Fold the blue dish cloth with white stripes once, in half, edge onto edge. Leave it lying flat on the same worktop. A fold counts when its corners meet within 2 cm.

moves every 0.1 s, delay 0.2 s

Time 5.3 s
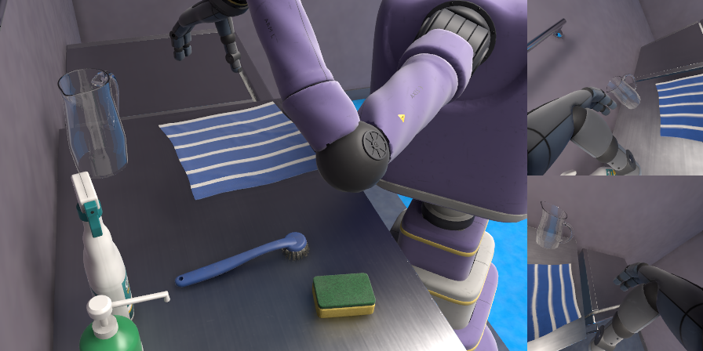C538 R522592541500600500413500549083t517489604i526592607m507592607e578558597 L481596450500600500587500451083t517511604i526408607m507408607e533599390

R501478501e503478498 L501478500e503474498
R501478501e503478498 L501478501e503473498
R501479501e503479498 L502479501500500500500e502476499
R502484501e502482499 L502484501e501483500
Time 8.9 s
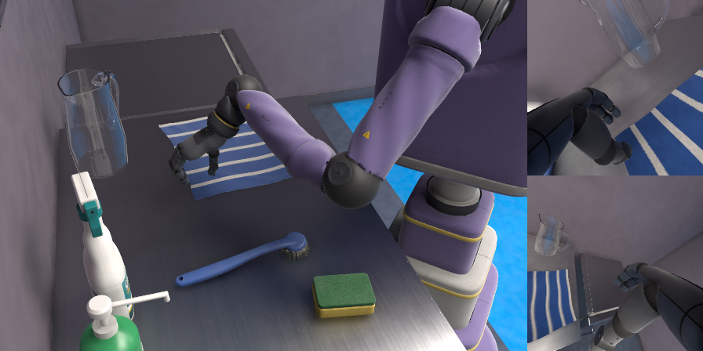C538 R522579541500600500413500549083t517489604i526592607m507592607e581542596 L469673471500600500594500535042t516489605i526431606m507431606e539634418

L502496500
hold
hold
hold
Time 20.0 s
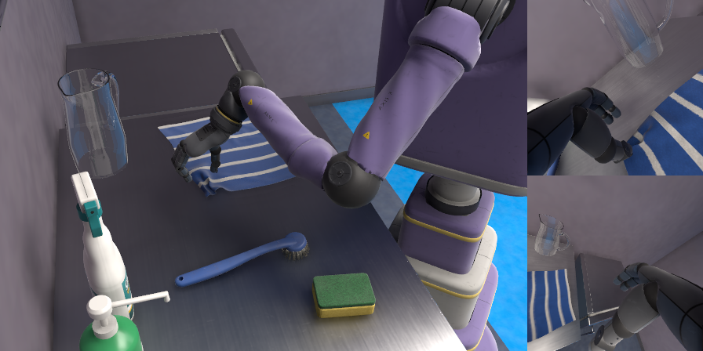C538 R522579541500600500413500549083t517489604i526592607m507592607e581542596 L470671471500600500592500539042t517489606i526431607m507431607e539635420

L516517506t500495499i500503499m500502499
L509516503500499500500t501486497i500510498m500505499
L504512501t500495499i500504499m500502500
L502508501t501489497i500509498m500505499
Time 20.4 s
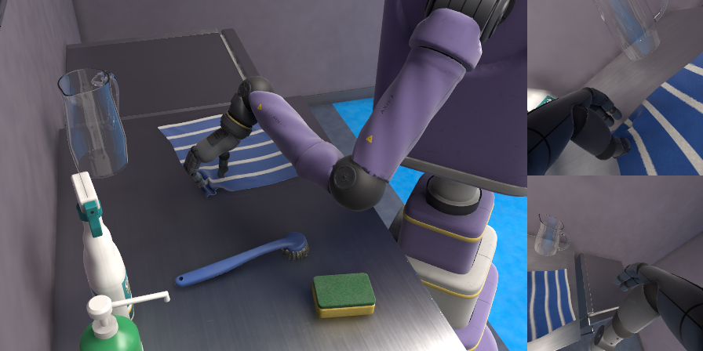C538 R522579541500600500413500549083t517489604i526592607m507592607e581542596 L476678473500600500590500543028t517481606i526437606m507437606e543638421

Lt500507501i500498501m500498501
L502501500i500497501m500497501
Li500495502m500495502
L502501500t499505501i500495501m500495501
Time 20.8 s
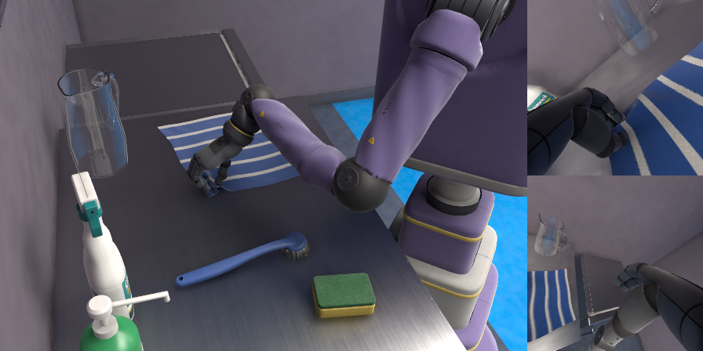C538 R522579541500600500413500549083t517489604i526592607m507592607e581542596 L476681474500600500590500543017t517475604i526442605m507442605e544639422

Lt499504501i500496501m500496501
Li500496501m500496501
Lt500503500
hold
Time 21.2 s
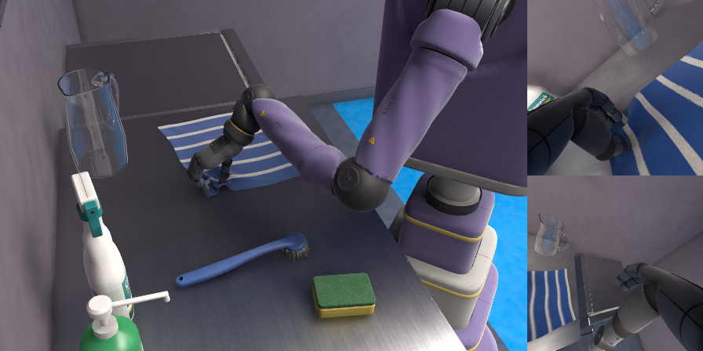C538 R522579541500600500413500549083t517489604i526592607m507592607e581542596 L476680474499600500590501543028t516481606i526438607m507438607e544639422

Lt500495500i500503500m500503500
Lt500495500i500505500m500505500
L503502500t500495500
Lt500495500i500505500m500505500
L504502500i500505500m500505500
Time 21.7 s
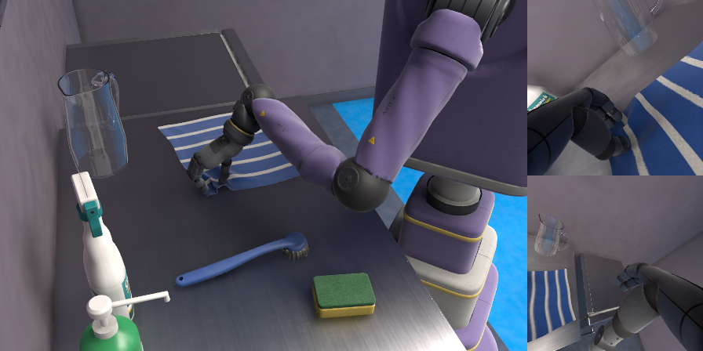C538 R522579541500600500413500549083t517489604i526592607m507592607e581542596 L476680474499600500590501543023t516479606i526441607m507441607e544639422

L505502501t500496500i500505500m500505500
Lt500495500i500505500m500505500
L504502501t500495500i500505500m500505500
L504502501t500495500i500505500m500505500
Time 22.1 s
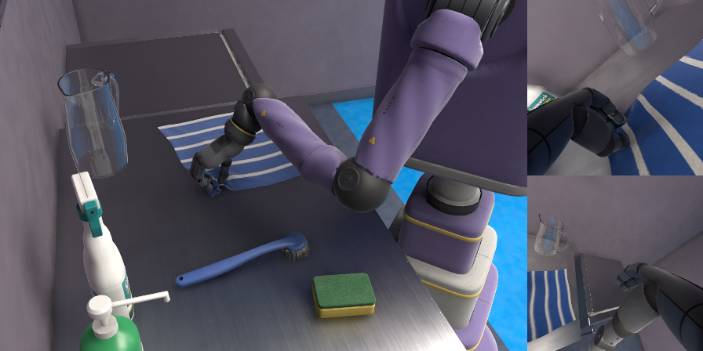C538 R522579541500600500413500549083t517489604i526592607m507592607e581542596 L477680474499600500590500543012t516474606i526447606m507447606e544639422

L504502500t501494500i500505500m500505500
L504502500t501494499i500504500m500504500
L504502500t501494499i500505500m500505500
Lt500493499i500505500m500505500
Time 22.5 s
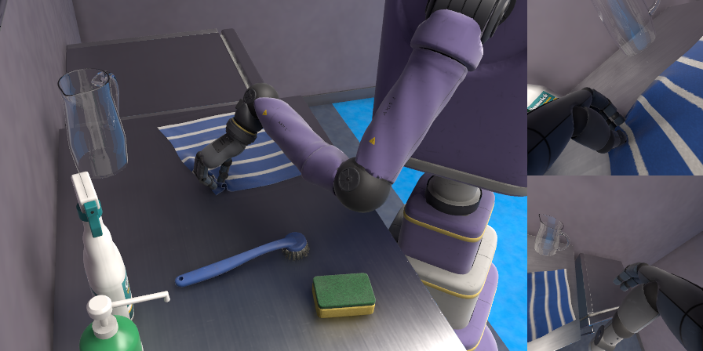C538 R522579541500600500413500549083t517489604i526592607m507592607e581542596 L478680475500600500590500543003t516470606i526452606m507452606e544639422

L503502500i500505500m500505500
Lt500499500i500501500m500505500
Lt501486495i500508496m500505498
Lt503473488i500517490m500510495
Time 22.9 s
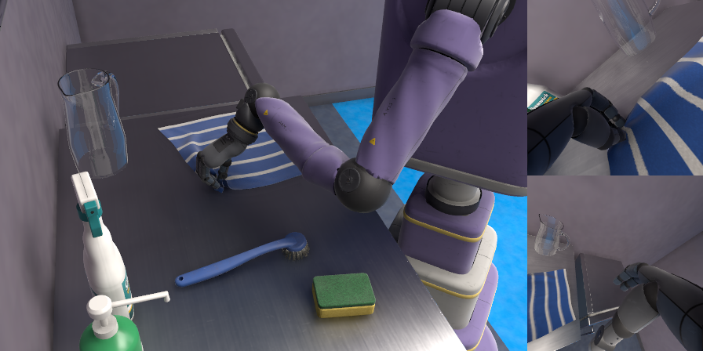C538 R522579541500600500413500549083t517489604i526592607m507592607e581542596 L478680475499600500590501543000t517469607i526456607m507456607e545639422

Lt505463479i500523484m500514492
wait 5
L503497500
L504491501
L508483503e496496498
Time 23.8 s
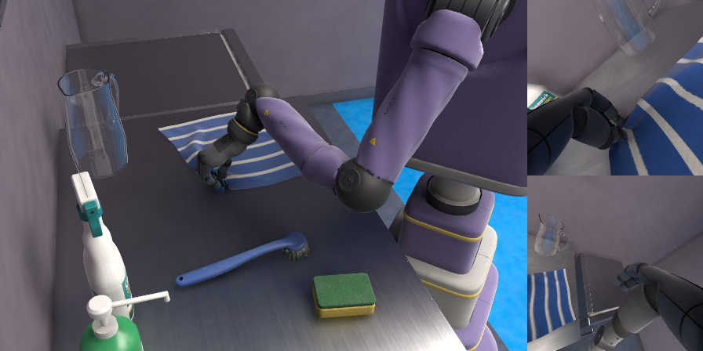C538 R522579541500600500413500549083t517489604i526592607m507592607e581542596 L479680475500600500590500543000t517467606i526456607m507456607e545639422

L515476505
L522473507500501500500
L527473509
L527475509500501500500
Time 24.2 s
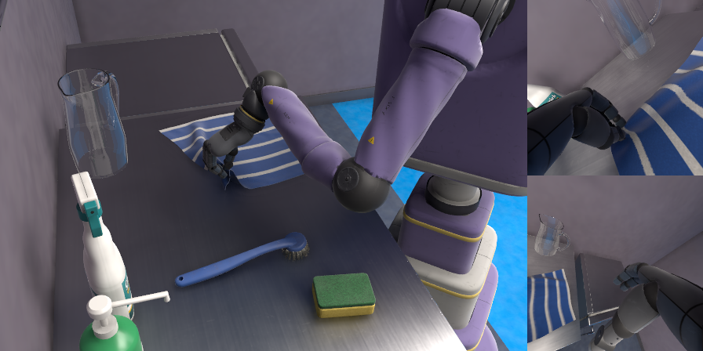C538 R522579541500600500413500549083t517489604i526592607m507592607e581542596 L484671477500600500591500542000t517467606i526456607m507456607e544638421

L523480508
L514489505
hold
hold
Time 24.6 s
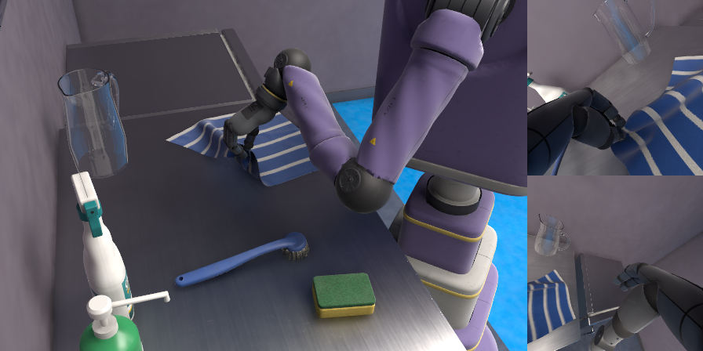C538 R522579541500600500413500549083t517489604i526592607m507592607e581542596 L493663480500600500591500542000t517467606i526456607m507456607e545639422

hold
hold
hold
hold
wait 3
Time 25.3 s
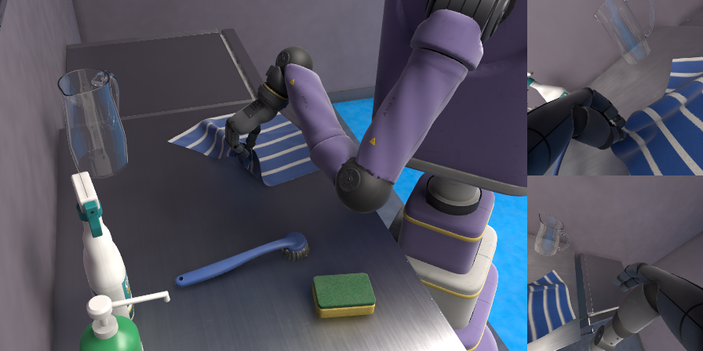C538 R522579541500600500413500549083t517489604i526592607m507592607e581542596 L493664480500600500591500542000t517467606i526456607m507456607e545639422

hold
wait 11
L512496505500499500500
L523496509500498500500
L530500512e529523522
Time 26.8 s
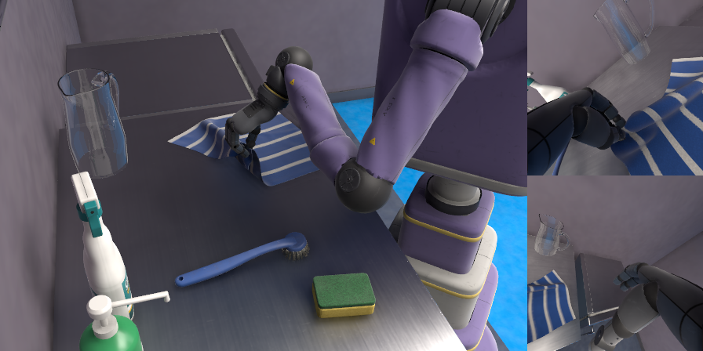C538 R522579541500600500413500549083t517489604i526592607m507592607e581542596 L495663481500600500591500542000t517467606i526456607m507456607e545640423

L533507512500498500500e549532530
L533515510e547524523
L529521509e535513510
L528524509e533509508
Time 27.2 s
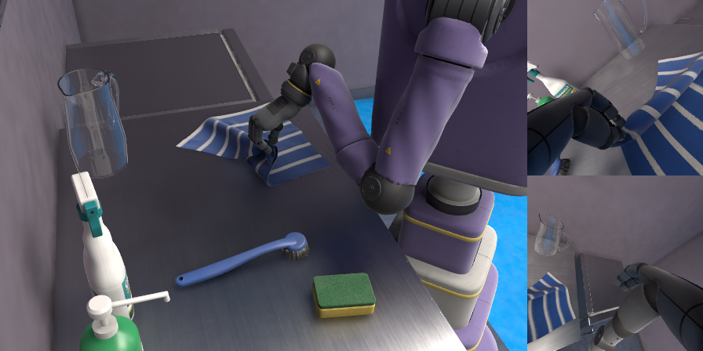C538 R522579541500600500413500549083t517489604i526592607m507592607e581542596 L508667485500600500590500545000t517467606i526456607m507456607e562650432

L527523509500499500500e538508511
L521518508e533505511
L514511505e520502506
L508505502
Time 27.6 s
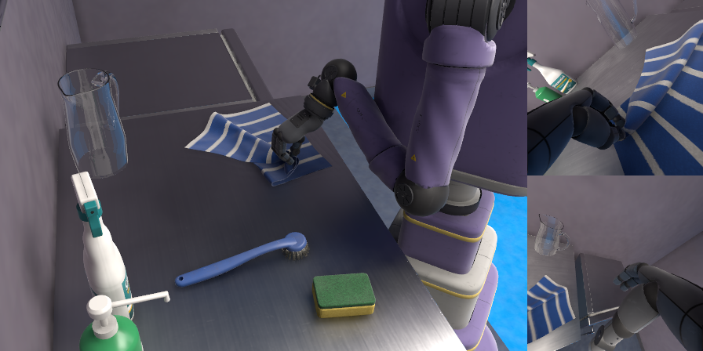C538 R522579541500600500413500549083t517489604i526592607m507592607e581542596 L519676489500600500589500545000t517467606i526456607m507456607e577653436

hold
hold
hold
hold
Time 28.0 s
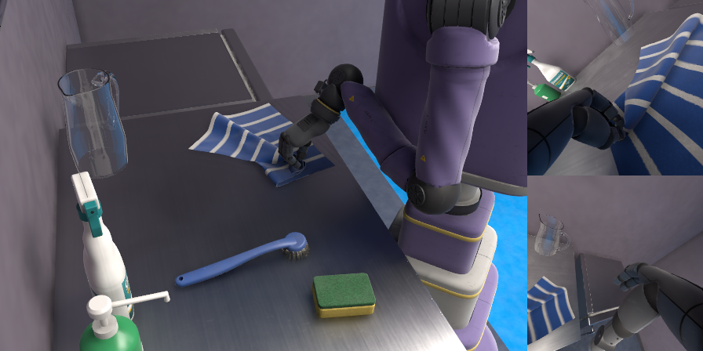C538 R522579541500600500413500549083t517489604i526592607m507592607e581542596 L521678490500600500589500545000t517467606i526456607m507456607e579653436

hold
hold
L500499499
hold
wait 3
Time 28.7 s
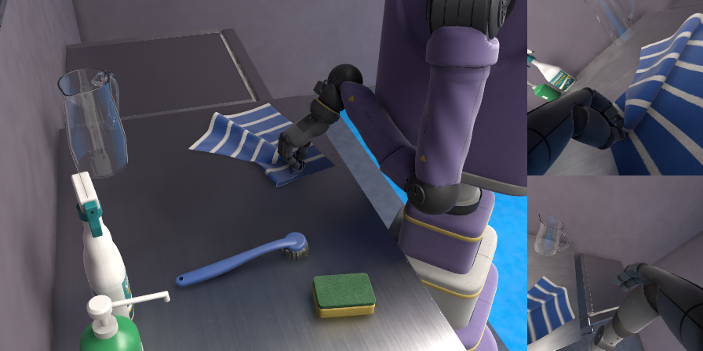C538 R522579541500600500413500549083t517489604i526592607m507592607e581542596 L520678489500600500589500545000t517467606i526456607m507456607e579653436

hold
Lt505467482i500521486m500511493
L501497500t502484493i500506494m500499498
L501494500t500509500i500484500m500483501
L500488500t500523500i500476500m500474500
L496476499500498500500t500528500i500474500m500474500
L489465501500497501500t500519500i500485500m500485500
L477469509500497500500t500507500i500495500m500495500e479503532
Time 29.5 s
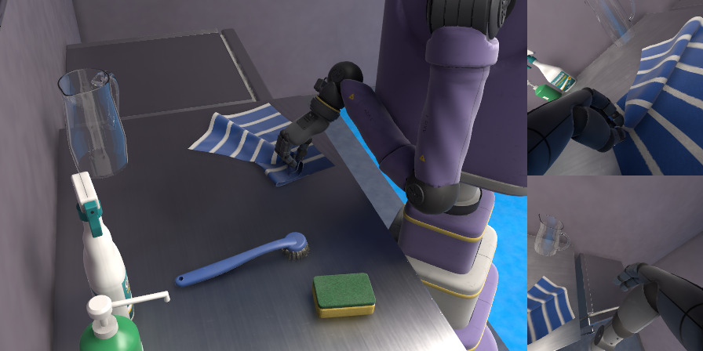C538 R522579541500600500413500549083t517489604i526592607m507592607e581542596 L520674489500600500589500546024t517478606i526439607m507439607e577654438

L466480517500497500500t500501500e477502542
L460488521499496500500e472498540
L458493521499496500500e468493534
L458497519500496500500e469490529
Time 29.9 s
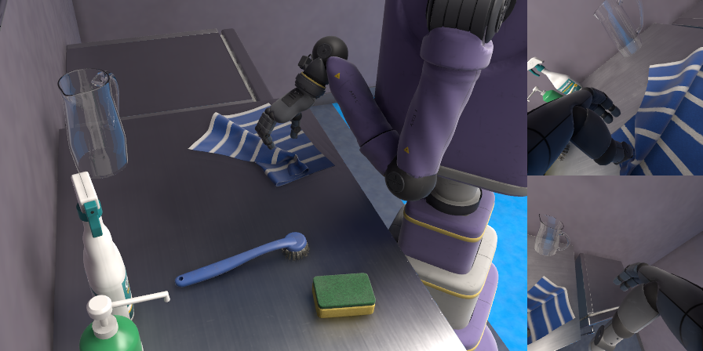C538 R522579541500600500413500549083t517489604i526592607m507592607e581542596 L508664494500600500586500550046t517490606i526429607m507429607e566654453

L458500518501496501500e470489526
L457501518501495501500e470487525
L456504518500495501500
L458510518500495501500
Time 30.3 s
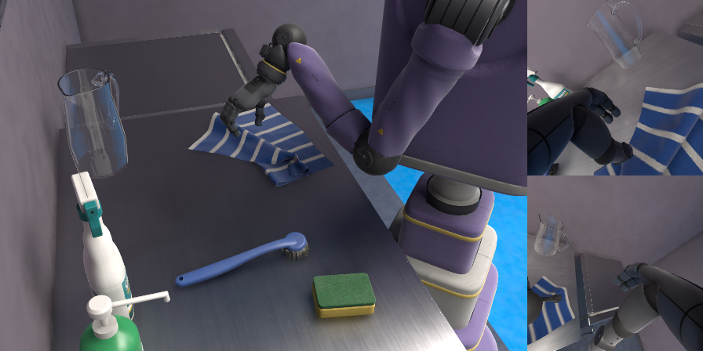C538 R522579541500600500413500549083t517489604i526592607m507592607e581542596 L486663504500600500582500557045t517490606i526429607m507429607e553649465

L463516517500496501500
L473517513501497501500
L483515507501498501500
L493508503
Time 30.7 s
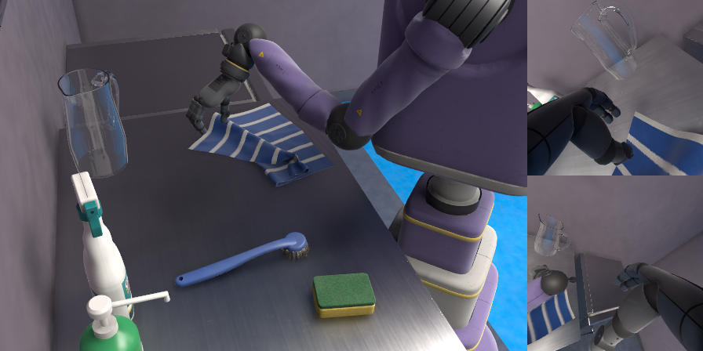C538 R522579541500600500413500549083t517489604i526592607m507592607e581542596 L470669511500600500579500562045t517490606i526429607m507429607e543642475

L499501500500500500500
hold
hold
L499509501500498501500
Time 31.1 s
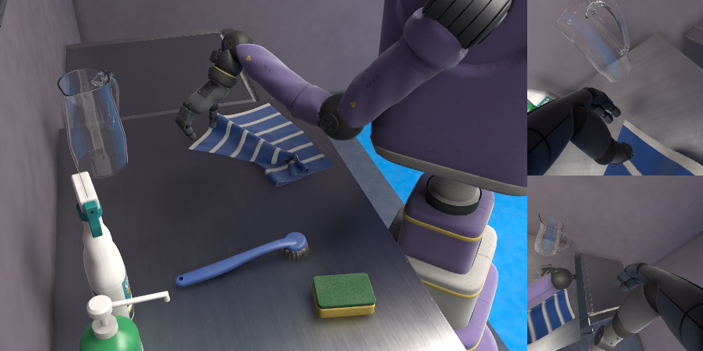C538 R522579541500600500413500549083t517489604i526592607m507592607e581542596 L467672512500600500578500562045t517490606i526429607m507429607e542641476

L498519502499497502500
L499518501
L500512500
L501508500
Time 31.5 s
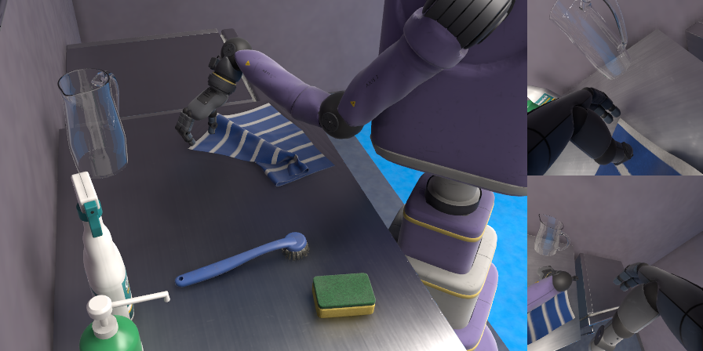C538 R522579541500600500413500549083t517489604i526592607m507592607e581542596 L466678512499600499576502564045t517490606i526429607m507429607e543641477

L501505500
L502503499
hold
hold
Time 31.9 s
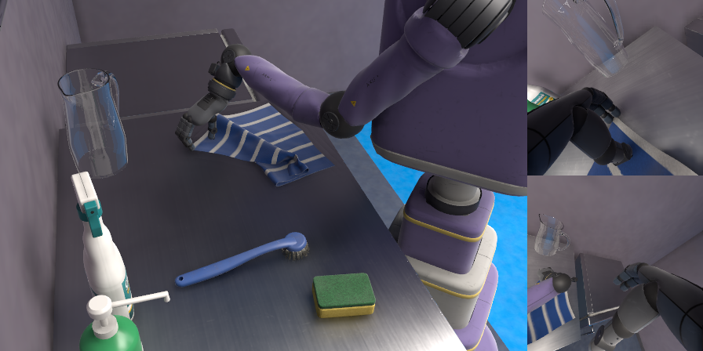C538 R522579541500600500413500549083t517489604i526592607m507592607e581542596 L466680513498600500576501564045t516490606i526429607m507429607e543641477

L502503499499499500500t501494500i500506500m500506500
L503503500t501488500i500512500m500512500
Li500512500m500512500
L503503500t502492499i500504498m500502499
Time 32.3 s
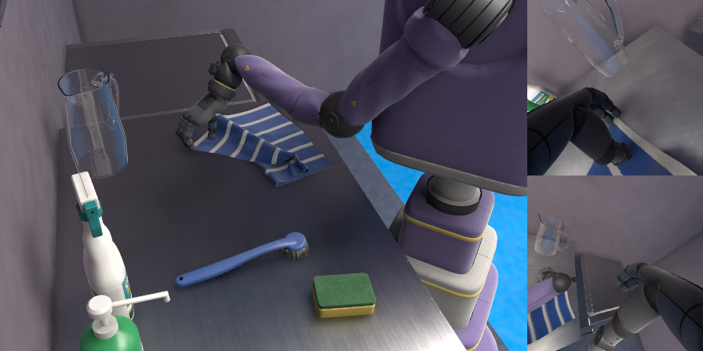C538 R522579541500600500413500549083t517489604i526592607m507592607e581542596 L466680513499600500576501565038t515488606i526434607m507434607e543641477

L504503500t503479495i500512495m500506497
L504503500t504468489i500520491m500511496
L504502500t504468487i500522490m500512496
L504500501t502480491i500517493m500507498
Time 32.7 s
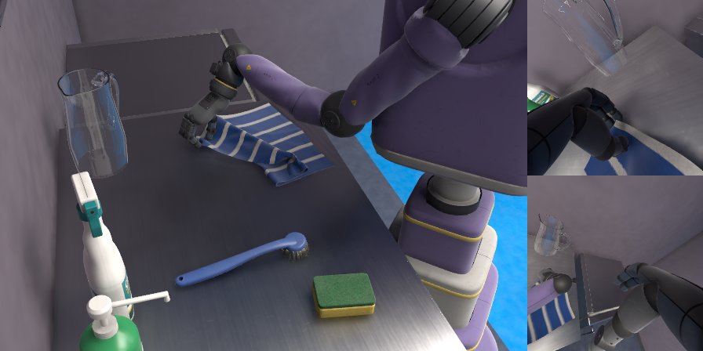C538 R522579541500600500413500549083t517489604i526592607m507592607e581542596 L467681513499600499576501565005t518468602i526447604m507447604e543641478

Lt501490496i500511496m500503500
Lt501496499i500508498m500502501
Lt500501502i500505500m500500502
Lt500503502i500503500
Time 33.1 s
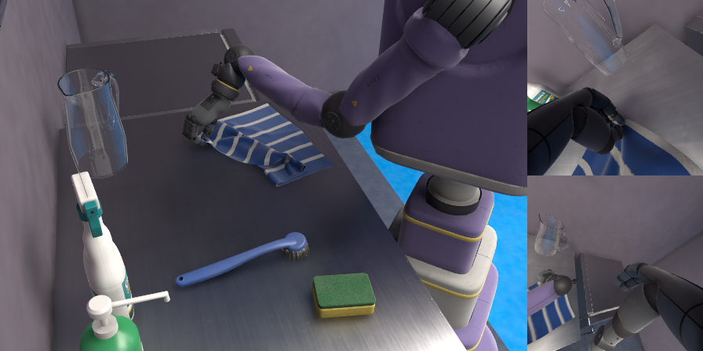C538 R522579541500600500413500549083t517489604i526592607m507592607e581542596 L468681514498600499576502565000t518462601i526450604m507450604e544641478

Lt500504502i500502500
Lt500504502i500501500
Lt500504502i500500501m500499501
Lt500505502
Lt500502501i500501500m500500501
Lt501491497i500509497m500504499
Lt503480491i500516492m500508497
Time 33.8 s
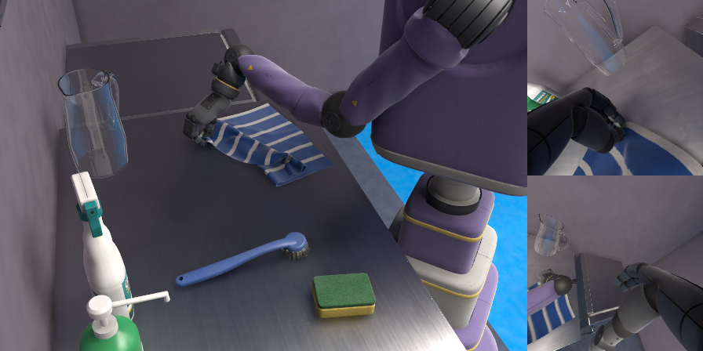C538 R522579541500600500413500549083t517489604i526592607m507592607e581542596 L468681514498600499576502565000t517465603i526452605m507452605e544641478

Lt504474486i500520488m500511495
hold
Li500520488
Lt504475485m500510495
Lm500511495
hold
L502500500
hold
Lt504475486i500520488
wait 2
Lt505474486
Lt505474485
hold
Li500521488m500511495
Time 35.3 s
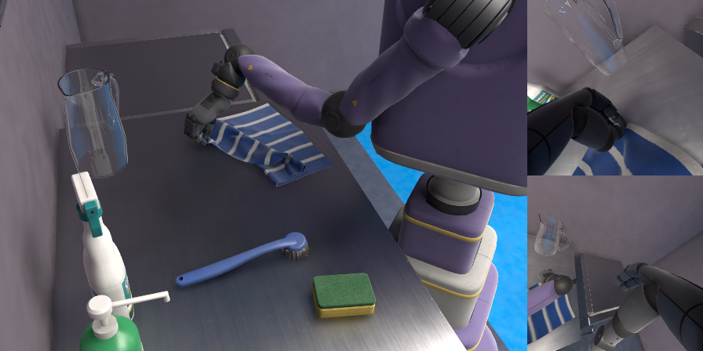C538 R522579541500600500413500549083t517489604i526592607m507592607e581542596 L468681514498600499576502565000t517463603i526453605m507453605e544641478

hold
hold
Lt505473485i500521487
Lm500511495
hold
Lm500512494
hold
Lt505472484
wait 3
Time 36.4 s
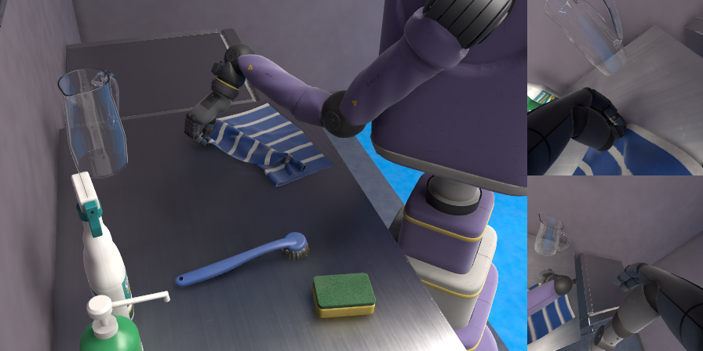C538 R522579541500600500413500549083t517489604i526592607m507592607e581542596 L468681514498600499576502565000t517463604i526454606m507453606e544641478

hold
hold
hold
hold
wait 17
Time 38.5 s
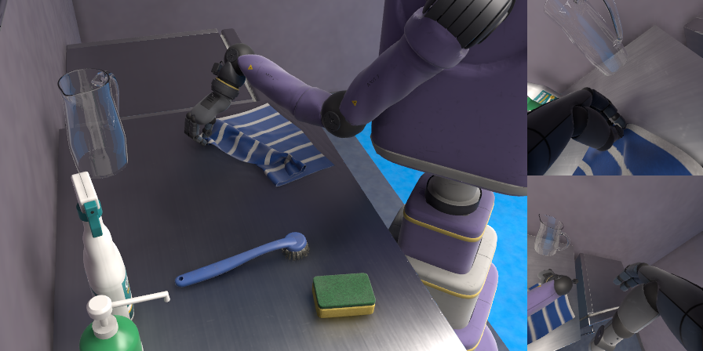C538 R522579541500600500413500549083t517489604i526592607m507592607e581542596 L468681514498600499576502565000t516463604i526454606m507453606e544641478

hold
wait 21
L502496499
L503489500
L507481506501499499500e496497501
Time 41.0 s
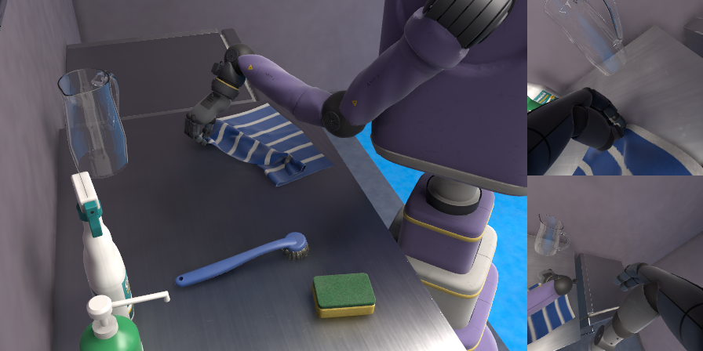C538 R522579541500600500413500549083t517489604i526592607m507592607e581542596 L468681514498600499576502565000t516463604i526454606m507454606e544641478

L513476513e493495502
L518470518501498499500e492493504
L521467521501497500500e491491507
L520470520500498500500e490490508
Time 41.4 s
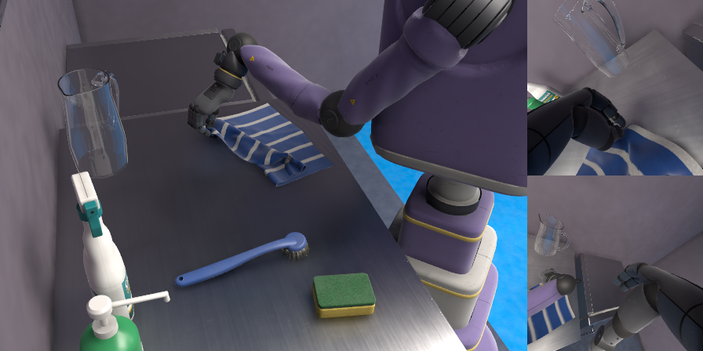C538 R522579541500600500413500549083t517489604i526592607m507592607e581542596 L472673518500600500575500566000t516464604i526454606m507454606e542640478

L517476517500498500500e492490509
L510486510e496494508
hold
Li500522487
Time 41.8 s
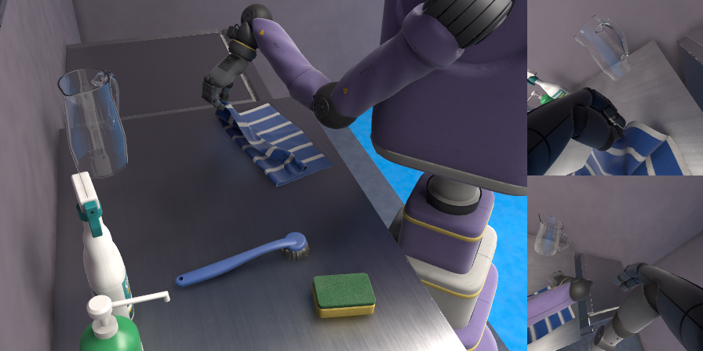C538 R522579541500600500413500549083t517489604i526592607m507592607e581542596 L479661526499600500573500569000t516464604i526454606m507454606e539637481

hold
hold
Lm500512494
Li500522486
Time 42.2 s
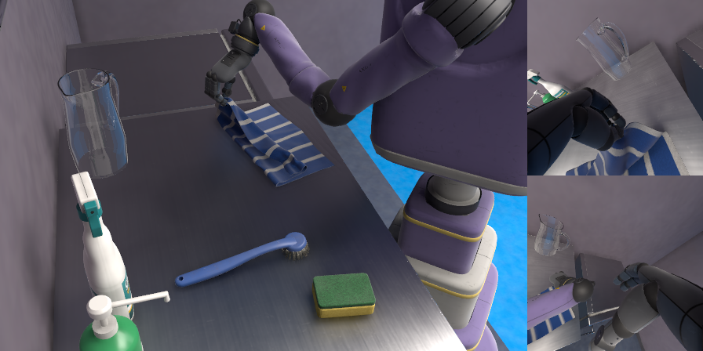C538 R522579541500600500413500549083t517489604i526592607m507592607e581542596 L479661526500600500573500569000t516464604i526454606m507454606e539637481

hold
Lt505471483
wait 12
L503498501m500512494
L509495507500499500500
L516494515500498500500e512498519
L520501521500497500500
L523512522499497500500
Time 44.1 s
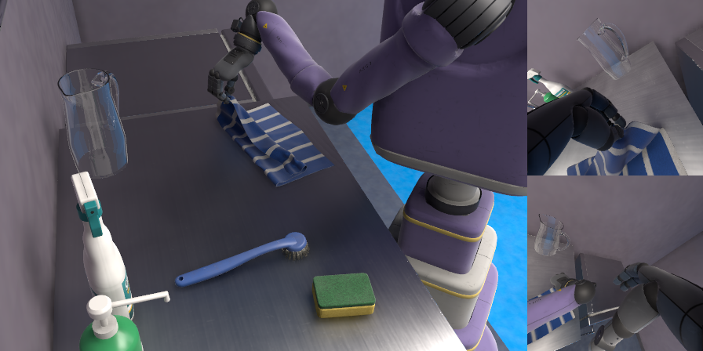C538 R522579541500600500413500549083t517489604i526592607m507592607e581542596 L482660529500600500572500570000t516464604i526454606m507454606e542637485

L520521519499497500500e505497510
L517527517500497500500e499497504
L517528516501497500500e498496505
L518525516501498500500e500494507
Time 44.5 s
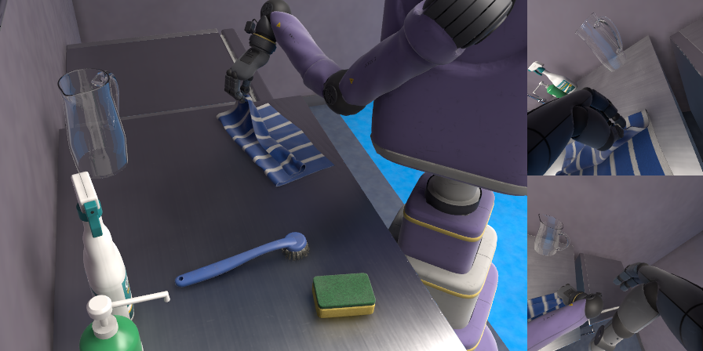C538 R522579541500600500413500549083t517489604i526592607m507592607e581542596 L491669539500600499568501573000t516464604i526454606m507454606e545636490

L515517513e498494508
L511511509500499500500e498495506
L505505504e498496504
hold
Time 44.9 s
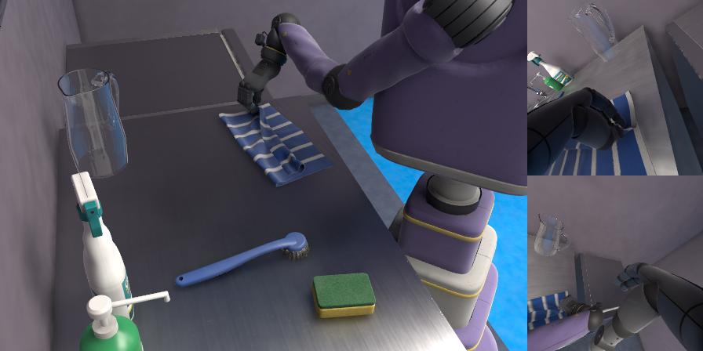C538 R522579541500600500413500549083t517489604i526592607m507592607e581542596 L497678544500600500566500575000t516464604i526454606m507454606e545634493

L501499499
hold
hold
hold
L497490497e492497498
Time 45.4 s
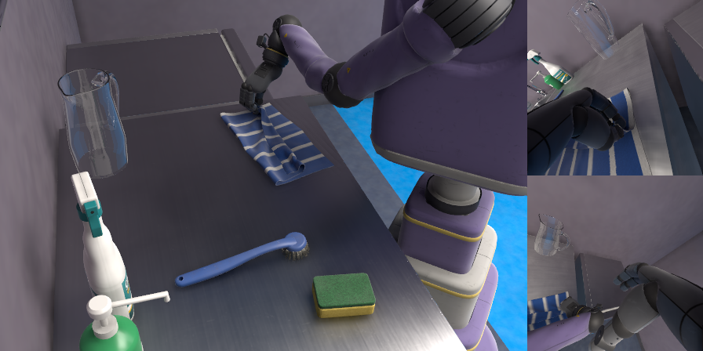C538 R522579541500600500413500549083t517489604i526592607m507592607e581542596 L497678545500600500566500575000t516464604i526454606m507454606e545633493

L492482495e485494495
L489482494e482492494
L489488493e483491494
L494499496e489493496
